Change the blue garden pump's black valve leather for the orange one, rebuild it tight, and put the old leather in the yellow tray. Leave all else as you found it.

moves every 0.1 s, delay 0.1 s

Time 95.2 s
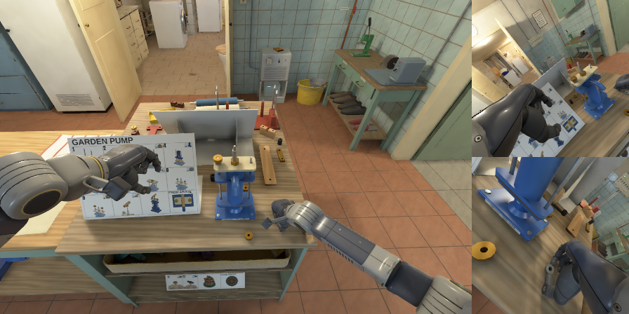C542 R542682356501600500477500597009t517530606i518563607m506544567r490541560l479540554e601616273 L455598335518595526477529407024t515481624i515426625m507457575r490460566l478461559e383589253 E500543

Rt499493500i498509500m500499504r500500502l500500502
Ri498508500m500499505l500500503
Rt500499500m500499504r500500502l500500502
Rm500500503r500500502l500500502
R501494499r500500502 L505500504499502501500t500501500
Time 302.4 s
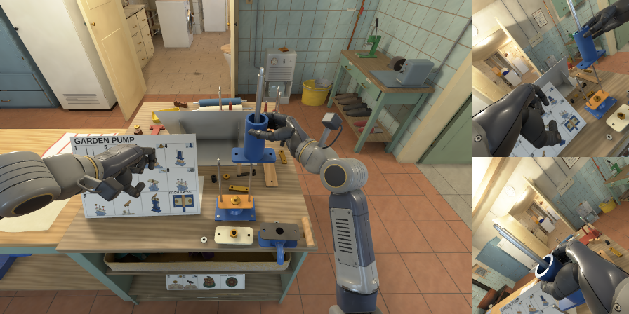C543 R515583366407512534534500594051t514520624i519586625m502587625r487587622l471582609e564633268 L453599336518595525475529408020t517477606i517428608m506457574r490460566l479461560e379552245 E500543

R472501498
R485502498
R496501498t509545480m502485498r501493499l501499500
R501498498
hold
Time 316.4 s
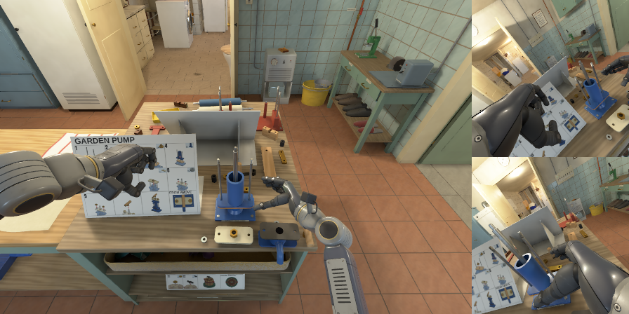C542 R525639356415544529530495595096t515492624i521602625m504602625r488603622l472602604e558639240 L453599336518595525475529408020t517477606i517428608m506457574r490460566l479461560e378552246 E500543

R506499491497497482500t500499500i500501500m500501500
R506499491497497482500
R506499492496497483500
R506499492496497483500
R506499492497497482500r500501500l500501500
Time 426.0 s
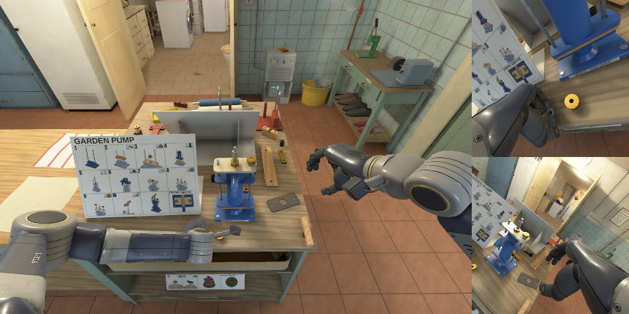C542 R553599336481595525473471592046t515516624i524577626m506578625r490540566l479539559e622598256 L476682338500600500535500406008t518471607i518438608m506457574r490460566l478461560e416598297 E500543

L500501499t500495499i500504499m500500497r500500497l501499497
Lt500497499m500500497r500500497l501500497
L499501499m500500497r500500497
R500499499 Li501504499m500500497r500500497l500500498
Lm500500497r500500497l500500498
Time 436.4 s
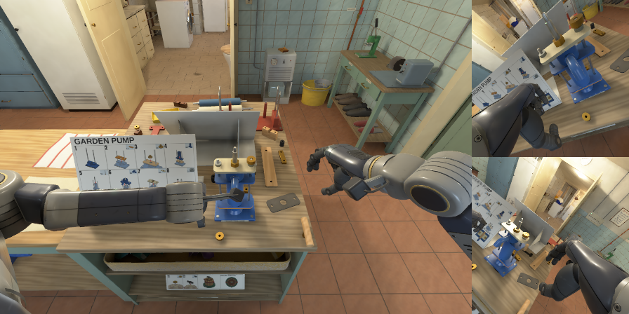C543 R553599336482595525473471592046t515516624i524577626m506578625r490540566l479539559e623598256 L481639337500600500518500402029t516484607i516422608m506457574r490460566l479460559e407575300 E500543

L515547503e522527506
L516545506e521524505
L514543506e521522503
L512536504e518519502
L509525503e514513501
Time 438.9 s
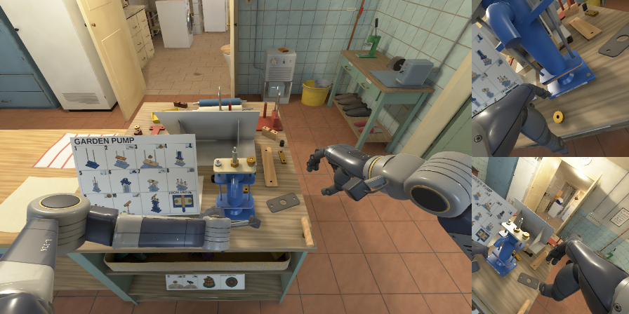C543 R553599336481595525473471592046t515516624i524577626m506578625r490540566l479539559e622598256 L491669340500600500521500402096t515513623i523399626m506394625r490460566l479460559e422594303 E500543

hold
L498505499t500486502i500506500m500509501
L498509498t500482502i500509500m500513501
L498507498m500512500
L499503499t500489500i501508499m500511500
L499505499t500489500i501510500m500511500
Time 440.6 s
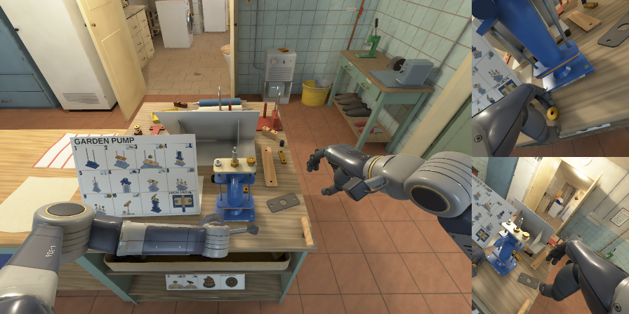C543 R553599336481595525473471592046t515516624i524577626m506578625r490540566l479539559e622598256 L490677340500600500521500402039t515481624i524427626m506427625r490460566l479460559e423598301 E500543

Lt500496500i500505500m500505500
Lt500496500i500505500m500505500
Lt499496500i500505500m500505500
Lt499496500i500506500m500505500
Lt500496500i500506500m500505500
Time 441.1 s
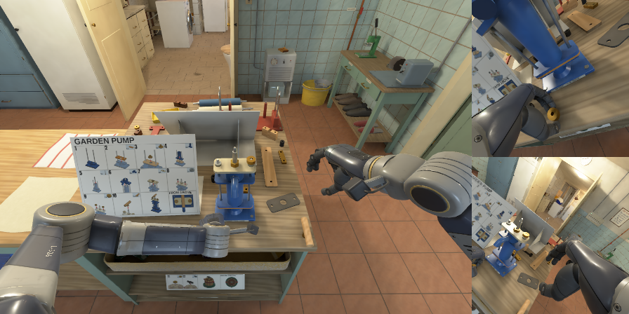C543 R553599336481595525473471592046t515516624i524577626m506578625r490540566l479539559e622598256 L490677340500600500521500402026t515475624i524434626m506434625r490460567l479460559e423598301 E500543

Lt500499500i500502500m500501500
Lt501491498i499504498m500503498r500500498l500500499
Lt502482495i498507497m499507497r500500497l500500497
Lt502477493i498510496m499510496
Lt502479493r500500497
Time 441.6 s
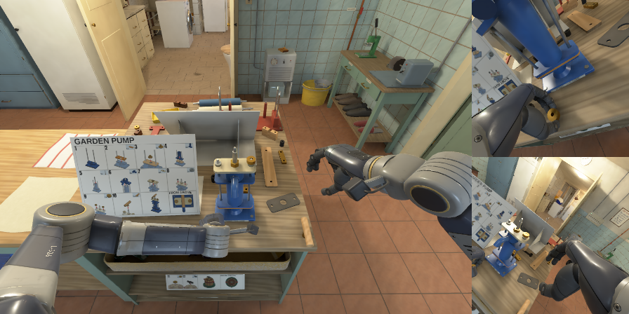C543 R553599336481595525473471592046t515516624i524577626m506578625r490540566l479539559e622598256 L490677340500600500521500402021t515473624i523436625m506437625r490460564l479460557e423598301 E500543

L499497499t502479494i499512497m500510496r500500497l501499498
L497487497l501499498e496490504
L495475496i498512496r500500497l501499498
L493468494r500500497l500500498
L490465491
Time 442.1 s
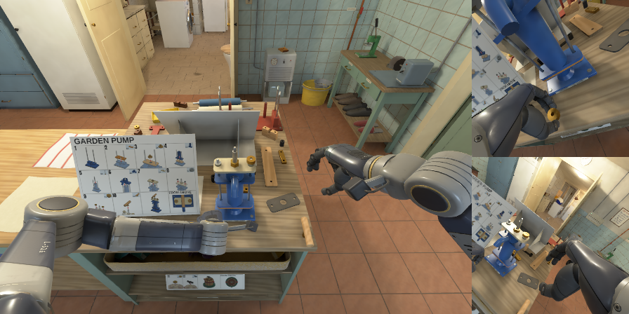C543 R553599336481595525473471592046t515516624i524577626m506578625r490540566l479539559e622598256 L489670339500600500521500402020t515472624i524437626m506438625r490460561l479459554e421594302 E500543

L486459492r500499497l500500498e482478499
L483453494e480474498
L483450495e481472497
L484450496499498500500r499499499l500499499e483472497
L488449502500493500500
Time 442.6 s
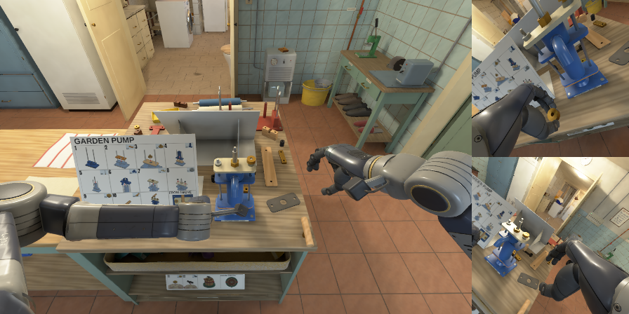C543 R553599336481595525473471592046t515516624i524577626m506578625r490540566l479539559e623598256 L481646336500600500521500402020t515473624i524437625m506438625r490459557l479459552e410583301 E500543

L493448509500488500500
L497447515500485501500m500509496r500499499e510478512
L498447517499484501500e515474514
L499448516499483500500e517466514
L501452516500484500500e518453511
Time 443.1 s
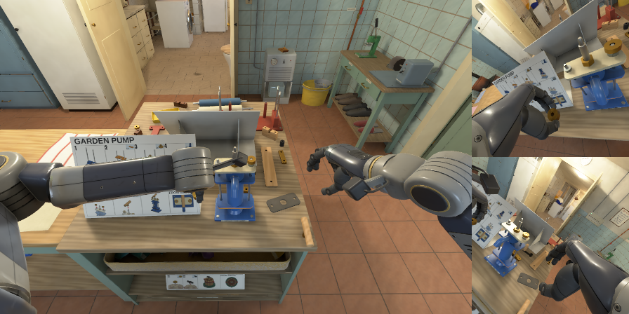C543 R553599336481595525473471592046t515516624i524577626m506578625r490540566l479539559e622598256 L478618342500600500544500410020t515473624i524437625m507438625r490458556l478458551e412570304 E500543

L508463525501488500500e525457511
L515475535501492500500e529476512
L521489540500496500500t501485496i499508498m499506498r500499499l500500499e532493513
L523497540t501484496i499509498e533499512
L518502532t501482494i499510497m499507497
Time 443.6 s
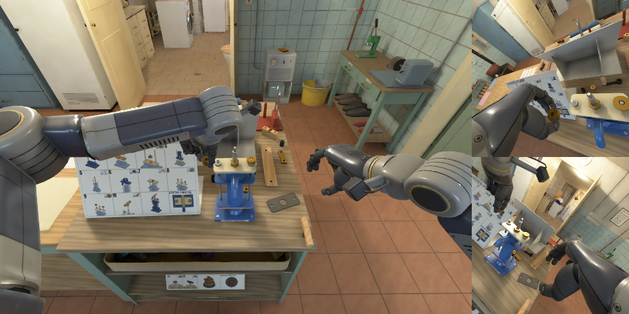C542 R553599336482595525474471592046t515516624i524577626m506578625r490540566l479539559e622598256 L484604357500600500559500419020t515473624i524437625m506438625r490458556l478458551e425554311 E500543

L511505522t501480493i498511496m500509496
L505510511t502479493i498512496
L500513502
L498509499
hold
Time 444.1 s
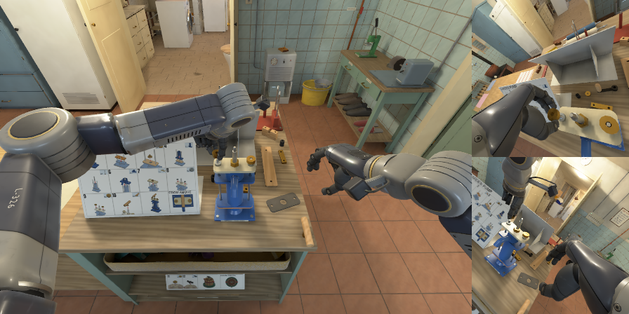C543 R553598336481595525473471592046t515516624i524577626m506578625r490540566l479539559e622597256 L490608368500600500559500419020t514472624i524437625m506438625r490457555l478458550e434556314 E500543

Lt502482495i498510497m500508497
Lt502486497i498508498m500506498
Lt502486496
Le500514501
Re499501501 Lt502485496e502530502
Le505538501
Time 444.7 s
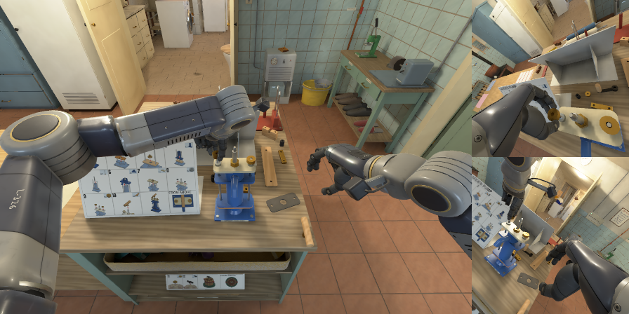C543 R553599336481595525474471592046t515516624i524577626m506578625r490540566l479539559e622598256 L490608368500600500559500419020t515473624i524437626m506438625r490457555l478458550e433559314 E500543

L500500499t502484496i498510497m500507497e509537500
Lt502485496i498509497e510536498
Le512534497
L499499498i499509497e513531496
Le515529495
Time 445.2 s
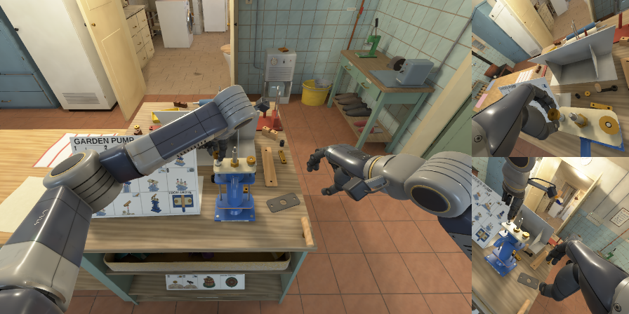C543 R553599336481595525474471592046t515516624i524577626m506578625r490540566l479539559e622598256 L490608368500600500559500419020t515473624i523437626m506438625r490457555l478458550e437579313 E500543

Lt501485496e516527494
L499500499t501484495
Li498509497
hold
Lt502484496
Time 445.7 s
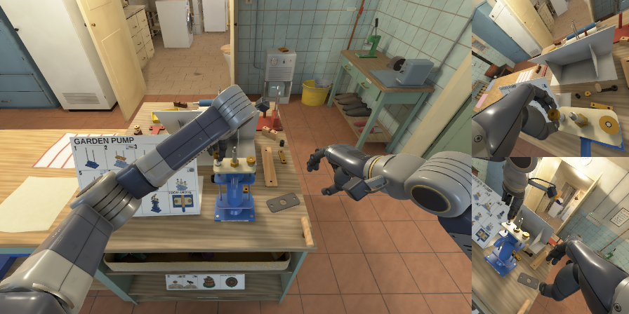C543 R553599336481595525473471592046t515516624i524577626m506578625r490540566l479539559e622598256 L490608368500600500559500419020t515473624i524437625m507438625r490457555l478458550e443589311 E500543

hold
L499500499
L499503499
L499504499
L499502499
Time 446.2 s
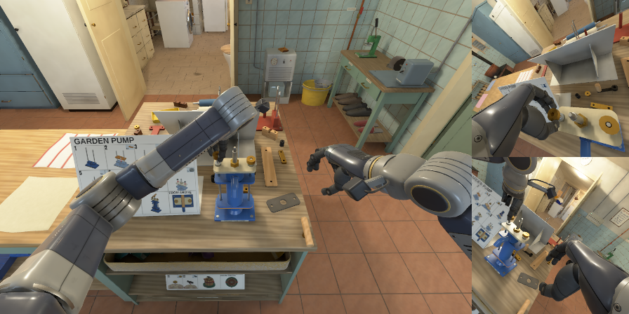C543 R553599336481595525474471592046t515516624i524577626m506578625r490540566l479539559e622598256 L490609368500600500559500419020t515473624i524437625m507438625r490457555l478458550e443589311 E500543

L499500499
hold
hold
L499501499
L499502499
L498501498
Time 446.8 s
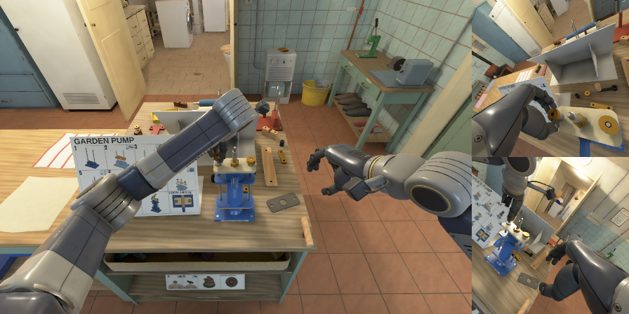C543 R553599336481595525473471592046t515516624i524577626m506578625r490540566l479539559e622598256 L490610368500600500559500419020t515473624i524437625m507438625r490457555l478458550e443590311 E500543

L499500497
L500500498
L500501499
L500501500
L500501500
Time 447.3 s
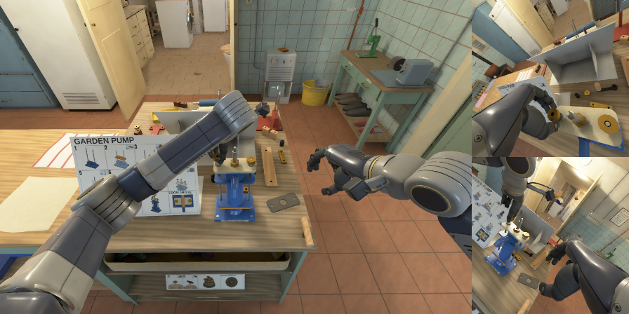C543 R553599336481595525473471592046t515516624i524577626m506578625r490540566l479539559e622598256 L490611368500600500559500419020t515473624i524437625m507438625r490457555l478458550e443590311 E500543

L499501499
hold
Lt502485496
L499500499
hold
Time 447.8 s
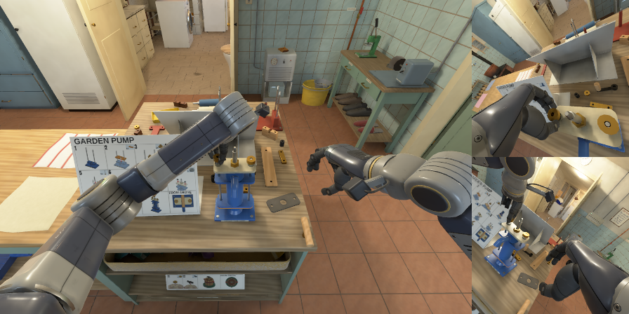C543 R553599336481595525473471592046t515516624i524577626m506578625r490540566l479539559e622598256 L490612368500600500559500419020t515473624i524437625m507438625r490457555l478458550e443591310 E500543

hold
L499503499
L498507499500503500500
L498505499500516500500
L499503500500530500500t503482495i498509497
L499503500500537500500t502480494i498511497m499507497
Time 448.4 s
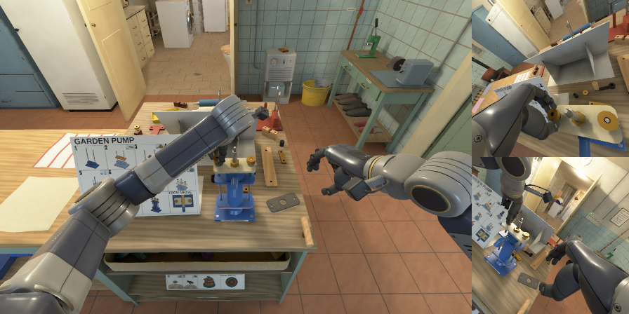C542 R553599336481595525473471592046t515516624i524577626m506578625r490540566l479539559e622598256 L490613369500600500551500414020t515473624i524437625m507438625r490457555l478458550e440592310 E500543

L499503500499538499500t503478493m499508497
L499503500499538500500t502478493
L499503500500538500500i498512496e474505488
L500503500500538499500
L500503500500538500500
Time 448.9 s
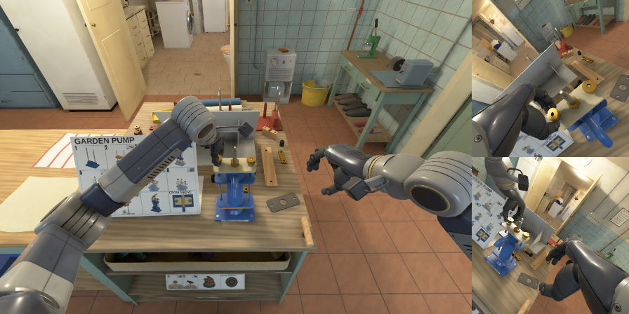C542 R553599336481595525473471592046t515516624i524577626m506578625r490540566l479539559e622598257 L490613369500600500484500401020t516473624i523437625m506439625r490457555l478458550e426596304 E500543

L500504500500538500500
L501503500500536500500
L501501499500523499500
L500498499
hold
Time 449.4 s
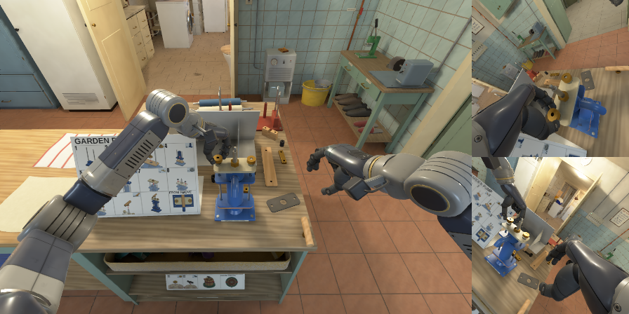C542 R554599336481595525473471592046t515516624i524577626m506578625r490540566l479539559e622598257 L491613369500600500430500429020t516473624i523437625m505439625r490457555l478458550e422596302 E500543

hold
Lt500478493m500506497
hold
L500499499500497500500
L500499499500481500500
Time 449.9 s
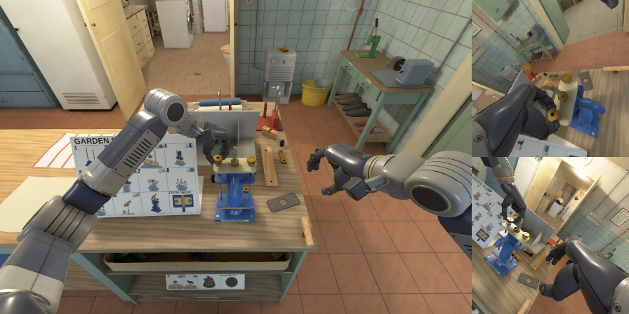C543 R554599336482595525473471592046t515516624i524577626m506578625r490540566l479539559e622598256 L490613369500600500429500430020t515473624i523437625m505439625r490457555l478458550e422596302 E500543

L499499499500463500500e503499502
L499499499500454500500
L499499499500453501500
L499499499500453501500
L498499499500452500500e531492514
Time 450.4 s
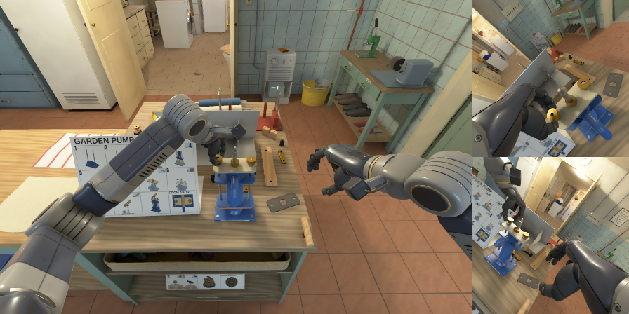C542 R553599336481595525473471592046t515516624i524577626m506578625r490540566l479539559e622598256 L490613369500600499484500401020t513472624i523437625m506438625r490457555l478458550e426595304 E500543

L499500498500452500500
L499500498500456501500t505479493m500508497
L499503498500472501500
L499505498500492501500
L498505499499514500500e486502497
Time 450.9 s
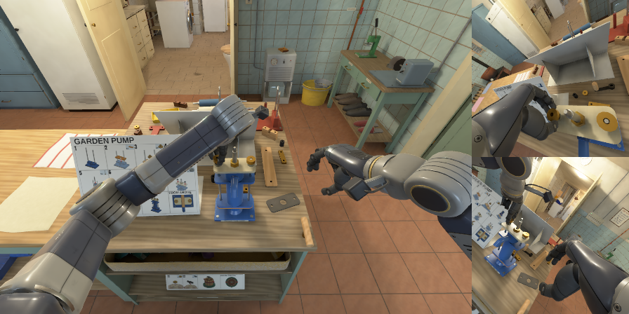C543 R553599336481595525474471592046t515516624i524577626m506578625r490540566l479539559e622598256 L490613368500600501558500418020t512472624i523437625m506438625r490457555l478458550e442592310 E500543

L498505499499531500500e472505493
L499505500499538500500e469507490
L499505500499539500500
L500504500499539500500
L500504500499539500500
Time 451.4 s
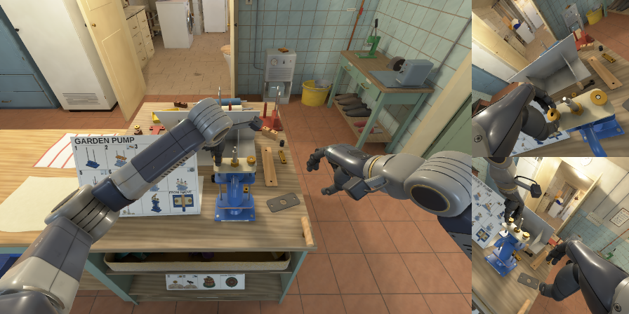C542 R553599336481595525473471592046t515516624i524577626m506578625r490540566l479539559e622598257 L490613369500600501512501401020t515473624i523437625m505439624r490457555l478458550e431594307 E500543

L500505500500539500500
L500505500500539500500e484501492
L500504499499538500500
L500503499500536500500
L500501499500523499500m501506498
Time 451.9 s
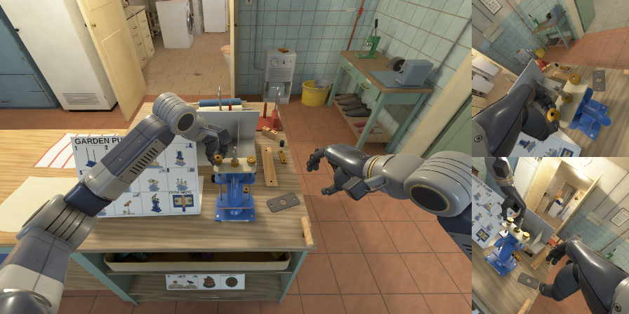C542 R554599336481595525473471592046t515516624i524577626m506578625r490540566l479539559e622598257 L490613369500600500445500417020t515473624i523437625m505439624r490457555l478458550e422595303 E500543

L499498499500509499500
hold
hold
L499499499500481500500
L499499499500461500500
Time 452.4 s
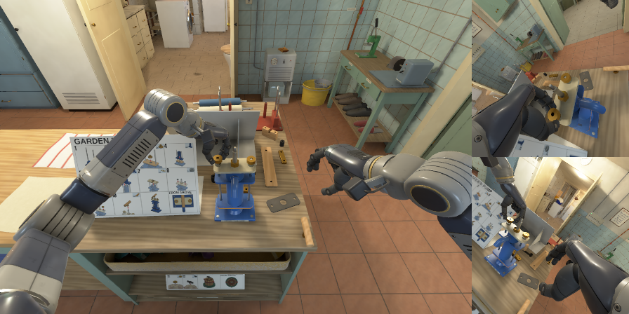C543 R553599336481595525473471592046t515516624i524577626m506578625r490540566l479539559e622598256 L490613369500600500429500430020t515473624i523437625m507439625r490457555l478458550e421595302 E500543

L499499498500453500500e510498506
L499500498500453500500
L499499498500453500500
L499499498500452500500
L499499498499452500500e537488516
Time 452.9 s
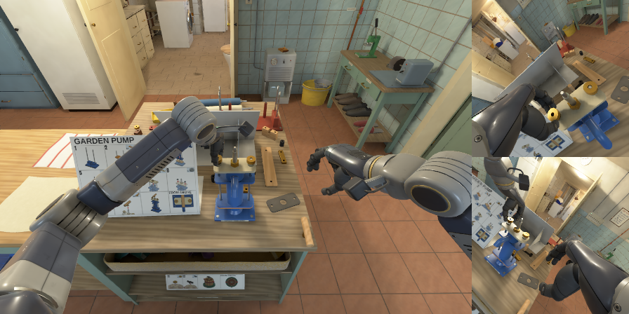C543 R553599336481595525473471592046t515516624i524577626m506578625r490540566l479539559e622598256 L490613369500600500493500400020t514473624i524437625m507438625r490457555l478458550e428594305 E500543

L499500498499456501500
L499503498500473501500
L499505499500493500500
L498506499499514500500
L498506500499530500500
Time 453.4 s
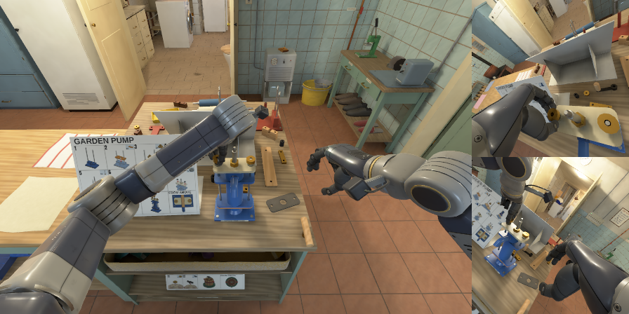C542 R553599336481595525474471592046t515516624i524577626m506578625r490540566l479539559e622598256 L489613368500600501558501418020t513473624i523437625m507438625r490457555l478458550e441591310 E500543

L499506500499537500500e469508489
L500505500499539500500e469506488
L500505500499539500500e472506488
L500505500499539500500e476507488
L500505499499539500500e481506489
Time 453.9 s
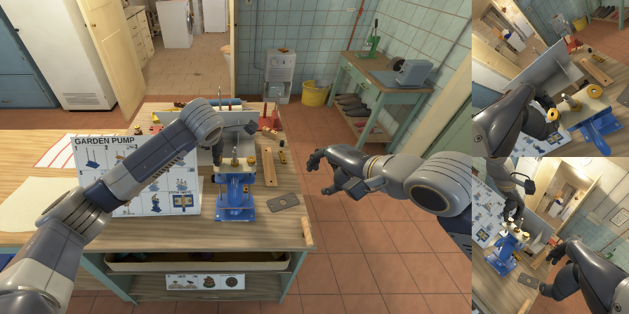C542 R553599336481595525473471592046t515516624i524577626m506578625r490540566l479539559e622598257 L490613369500600501498501400020t515473624i523437625m507439625r490457555l478458550e427594306 E500543

L500505499500539500500e485504491
L501506499500539499500e490502494
L501505500499536499500
L501501499500523500500
L501498499500509500500
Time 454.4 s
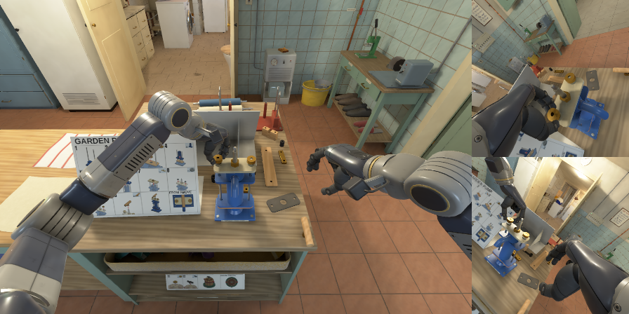C542 R554599336482595525473471592046t515516624i524577626m506578625r490540566l479539559e622598257 L491613369500600500435500424020t515473624i523437625m507439625r490457555l478458550e421594303 E500543

hold
L500498498
hold
hold
hold
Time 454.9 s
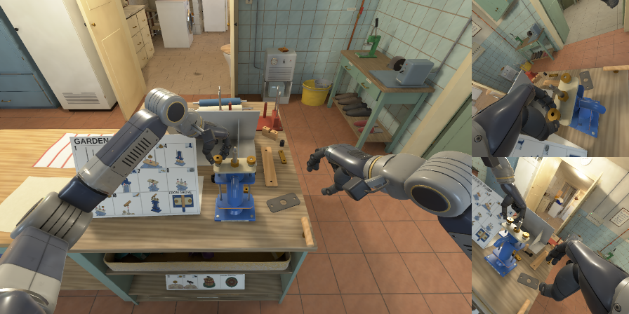C543 R554599336481595525473471592046t515516624i524577626m506578625r490540566l479539559e622598256 L490613369500600500429500429020t515473624i523437625m507439625r490457555l478458550e421593302 E500543

hold
Lt501489498i499506499m500503499
Lt500501500i500501500m500501500
Lt500502500i500499500m500499500
Lt500502500i500497500m500497500
Lt500503500i500496500m500496500
Lt500507500i500491500m500489500r500501502l500501501
L500500499t500515500i500484500m500482500r500502506l500501503
Lt500519500i500479500m500477500r500501504l501502506
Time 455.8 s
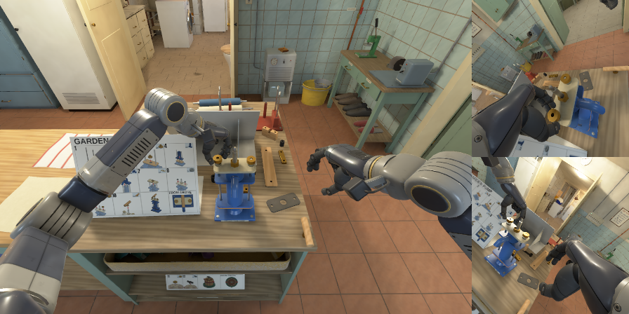C543 R553599336481595525473471592046t515516624i524577626m506578625r490540566l479539559e622598256 L491612369500600500429500430030t515478624i524432626m507433625r490457556l478459551e420593302 E500543

Lt500514500m500484500r500502504l501501504
Lr500501505
Ll500500502
Lr500500504
L499500498500496500500
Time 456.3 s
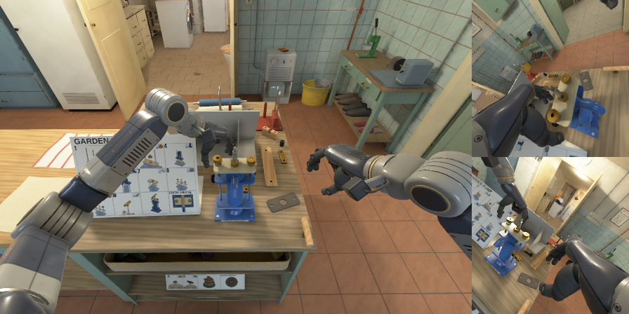C543 R553599336481595525473471592046t515516624i524577626m506578625r490540566l479539559e622598256 L491613369500600500429500430070t515496624i524411626m507411626r490460564l478460556e421593302 E500543

L499500497500488500500l500500502
L499500496500483500500r500500501
L499500497500483500500
L500499499500480500500l501500501
L500499499500472500500e507497505
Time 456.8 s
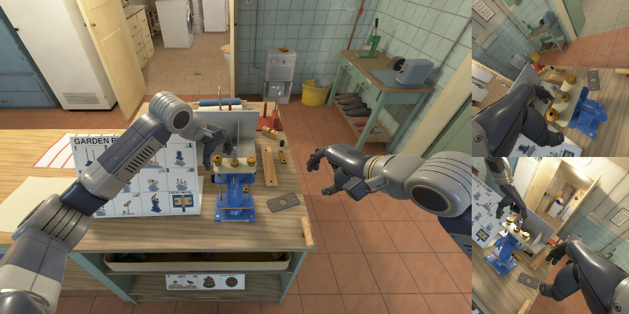C543 R553599336481595525473471592046t515516624i524577626m506578625r490540566l479539559e622598256 L491613368500600500445500416070t515496624i524411626m507411626r490460566l478460559e421595302 E500543

L500499499501467500500
L500499499501465500500
L499500504500472500500
L499501512
L497501518500497500500
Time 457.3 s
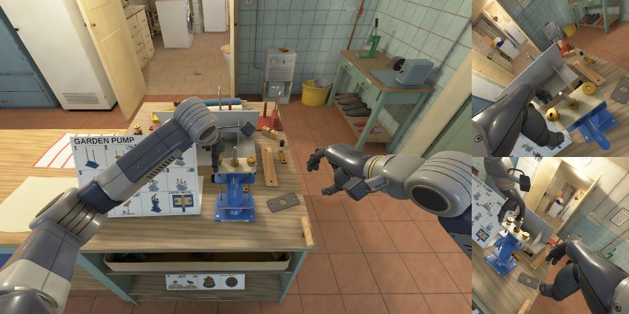C543 R553599336481595525473471592046t515516624i524577626m506578625r490540566l479539559e622598256 L490613369500600500498500400070t515496624i524411626m507411626r490460566l479461559e427593305 E500543

L494501520e503492505
L493500517
L493500511t500495501
L495500510t499491501
L497499511t499487501
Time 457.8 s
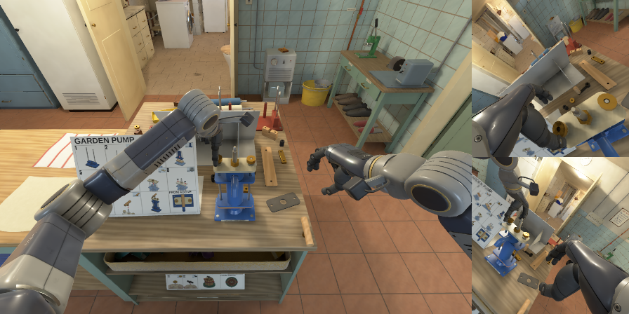C542 R553598336481595525473471592046t515516624i524577626m506578625r490540566l479539559e622598257 L489613378500600500501500400079t515505624i524411626m507411626r490460566l479461559e429590308 E500543

L500499511t501485501
L504500509t506484501
L508500505t509486501
L510500501t510490501
L511499498t510497501
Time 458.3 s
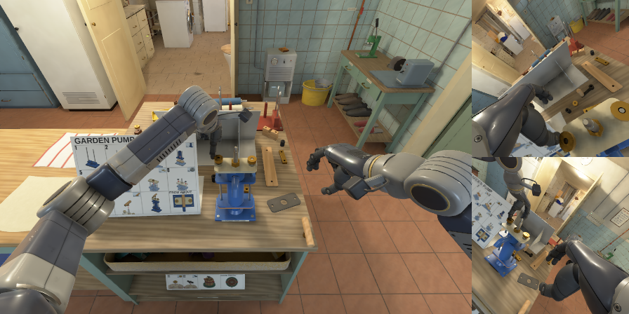C543 R554598336482595525473471592046t515516624i524577626m506578625r490540566l479539559e623598256 L489613382500600500500500400064t509490624i524411626m507411626r490460566l479461559e431589308 E500543

L510499495t508502501
L508500493t505506501
L505501492t502508500
L502500492t500510500
L500500491t498511499
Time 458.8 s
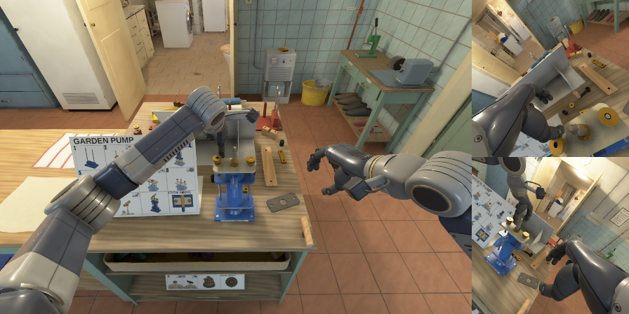C543 R553598336481595525474471592046t515516624i524577626m506578625r490540566l479539559e622598256 L493613381500600500501500400060t521486625i524411626m507411626r490460566l479461559e433589309 E500543

L498500490t496512499
L495500490t493512499
L492500492t492511499
L490499495t491508499
L489499498t490504499
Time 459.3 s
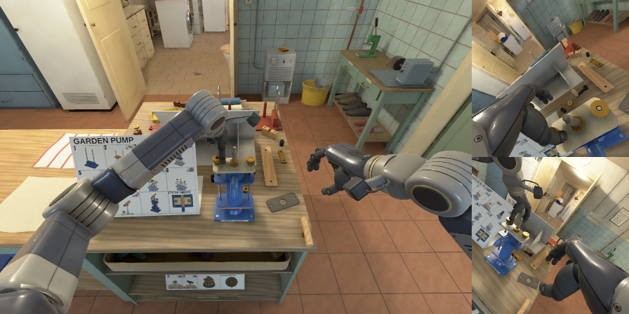C543 R553598336481595525474471592046t515516624i524577626m506578625r490540566l479539559e622598256 L492613377501600500501500400072t521498624i524411626m507411626r490460566l479461559e431591308 E500543

L489500500t490499500
L490500503t491496500
L491500505t492493500
L493499508t495490500
L496499509t498489500e500494502
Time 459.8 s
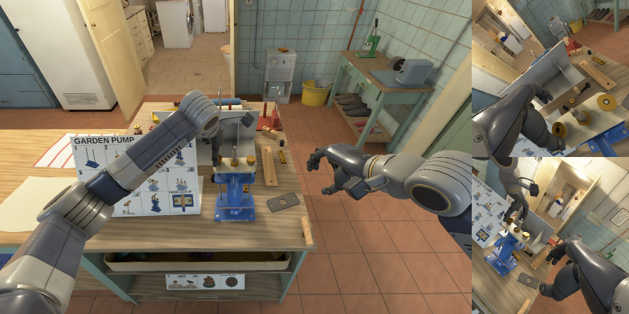C542 R553598336481595525473471592046t515516624i524577626m506578625r490540566l479539559e622598257 L489614378500600500501500400079t512505623i524411626m507411626r490460566l479461559e429591308 E500543

L499499508t502489501
L501499504500500500500t506491501
Lt508493501
Lt509494501
Lt511496501
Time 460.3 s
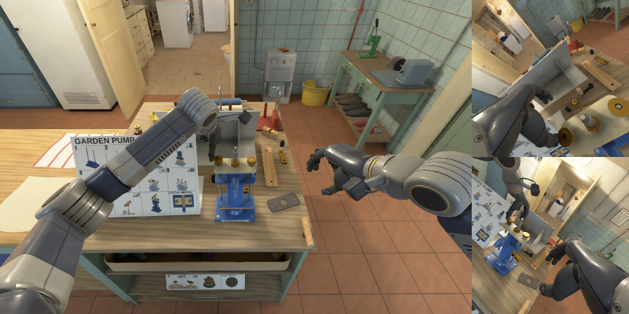C543 R554599336482595525473471592046t515516624i524577626m506578625r490540566l479539559e623598256 L488614380500600500501500400068t507495623i524411626m507411626r490460566l479461559e430590308 E500543

Lt512497501
Lt512499501
L504499500t512500501
L507499502t513501501
L510499502t513502501
